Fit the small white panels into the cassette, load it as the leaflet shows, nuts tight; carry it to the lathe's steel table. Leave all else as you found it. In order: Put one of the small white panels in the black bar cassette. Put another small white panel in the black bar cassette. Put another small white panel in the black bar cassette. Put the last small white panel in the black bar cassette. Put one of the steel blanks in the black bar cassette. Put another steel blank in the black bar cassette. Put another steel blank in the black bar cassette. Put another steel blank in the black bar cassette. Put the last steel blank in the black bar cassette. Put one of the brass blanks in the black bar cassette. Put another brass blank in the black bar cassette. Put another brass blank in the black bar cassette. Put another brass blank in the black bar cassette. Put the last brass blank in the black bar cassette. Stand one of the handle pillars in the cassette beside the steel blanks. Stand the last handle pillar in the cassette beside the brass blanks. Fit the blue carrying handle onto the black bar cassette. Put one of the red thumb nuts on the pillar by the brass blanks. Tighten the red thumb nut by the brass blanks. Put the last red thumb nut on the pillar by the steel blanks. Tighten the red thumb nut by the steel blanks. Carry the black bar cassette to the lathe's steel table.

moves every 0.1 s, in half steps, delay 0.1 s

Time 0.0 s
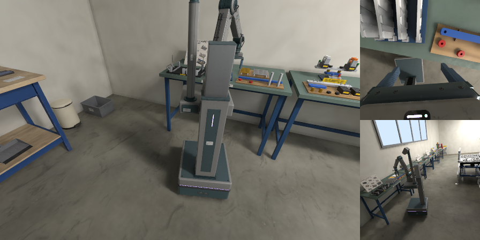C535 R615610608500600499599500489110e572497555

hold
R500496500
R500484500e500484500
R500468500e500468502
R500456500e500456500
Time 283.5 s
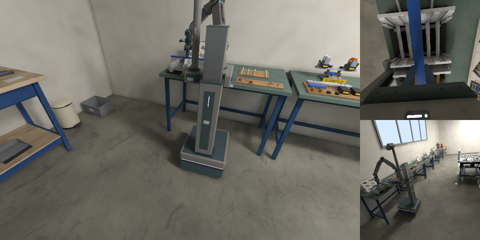C535 R518608686496600502540500592024e572489647

R500510498
R500508498
R500506498
hold
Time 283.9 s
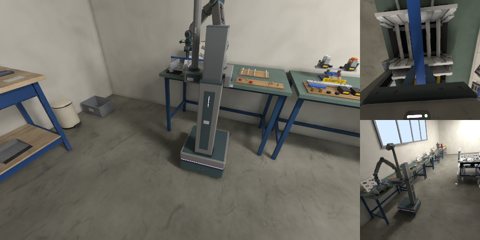C535 R518610686496600502540500592024e572490648

R502500500
hold
hold
R500500500500500500524
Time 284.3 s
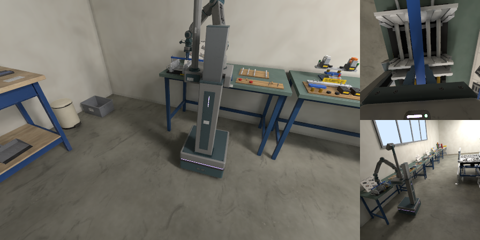C535 R518611686495600502540500592024e572490649

hold
hold
hold
R500492500
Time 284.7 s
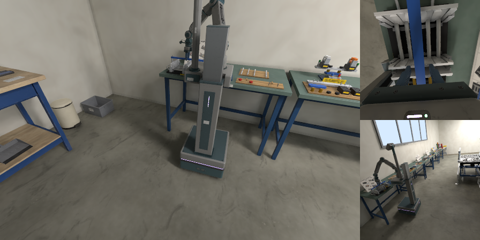C535 R518611686495600502540500592048e572490649

R500466500
R512444499500498500500
R548440494500496498500
R587454488500492498500
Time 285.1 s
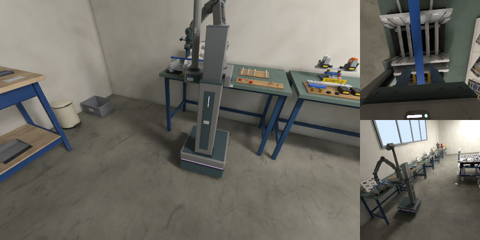C535 R520603686495600502539500592048e574487645

R619476483500488498500
R635494482498488498500e579478454
R639502480498488498500e577484456
R639504480498488498500e571486453
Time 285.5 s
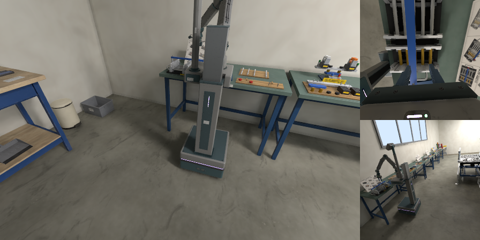C535 R545599683497600502532500595048e587480635

R641502482500486496500e567488451
R643500485500486496500
R645500487498488496500
R645502481498488496500
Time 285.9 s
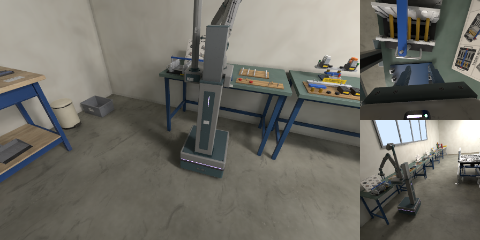C535 R575599679498600501522499598048e602478624

R640502472500486496500
R633502458500486496500
R622500441500486498500
R609500426498486498500
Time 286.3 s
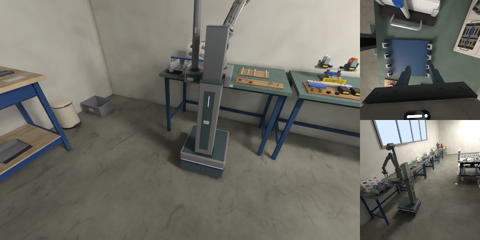C535 R604599672500600500512500599048e613477613

R598496413500488498500
R585496403500488498500e508484415
R572498388500488498500
R563500375500488500500
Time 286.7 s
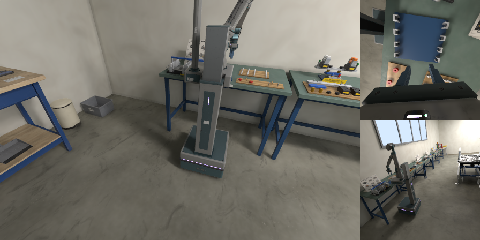C535 R624599653501600500503500600048e617474596

R556498367498488500500
R551502374498490500500
R542518395500492500500
R534536421500492500500
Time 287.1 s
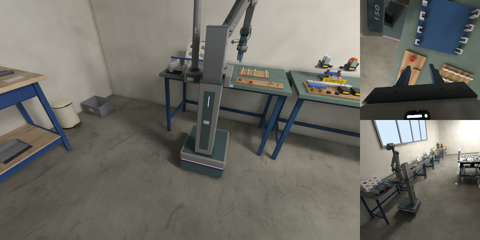C535 R635599626501600500495500600048e612471579

R525554452
R514564479
R508568495
R504570502
